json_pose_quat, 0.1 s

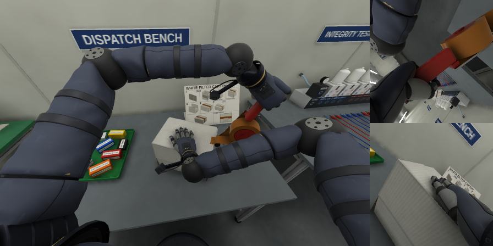R 462 134 925, 36 16 -92, 83 39 39, 30, tips 55 104 74, 26 143 97, 4 153 102, -18 145 98, -39 123 85. L 570 -151 1195, 83 -41 -38, 55 70 45, 0, tips 36 -62 103, 20 -35 73, 5 -34 71, -9 -30 67, -21 -29 64. Base. Head 16 42. Camera 129 22 1413, 72 21 -67, 28 -96 0
{"right": {"position": [0.462, 0.134, 0.925], "rotation": [0.109, 0.525, 0.827, 0.168], "gripper": 0.030, "thumb": [0.055, 0.104, 0.074], "index": [0.026, 0.143, 0.097], "middle": [0.004, 0.153, 0.102], "ring": [-0.018, 0.145, 0.098], "little": [-0.039, 0.123, 0.085]}, "left": {"position": [0.570, -0.151, 1.195], "rotation": [0.555, 0.388, 0.735, 0.015], "gripper": 0.000, "thumb": [0.036, -0.062, 0.103], "index": [0.020, -0.035, 0.073], "middle": [0.005, -0.034, 0.071], "ring": [-0.009, -0.030, 0.067], "little": [-0.021, -0.029, 0.064]}, "base": [0.000, 0.000, 0.000], "head": [0.281, 0.730]}

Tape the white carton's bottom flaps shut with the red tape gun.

{"right": {"position": [0.460, 0.132, 0.914], "rotation": [0.092, 0.530, 0.830, 0.145], "gripper": 0.015, "index": [0.027, 0.139, 0.102], "middle": [0.004, 0.141, 0.113], "ring": [-0.019, 0.140, 0.103]}, "left": {"position": [0.572, -0.129, 1.206], "rotation": [0.563, 0.378, 0.735, 0.002], "thumb": [0.035, -0.065, 0.102], "index": [0.020, -0.045, 0.052], "middle": [0.004, -0.045, 0.055], "ring": [-0.012, -0.039, 0.049], "little": [-0.023, -0.041, 0.045]}, "head": [0.278, 0.730]}
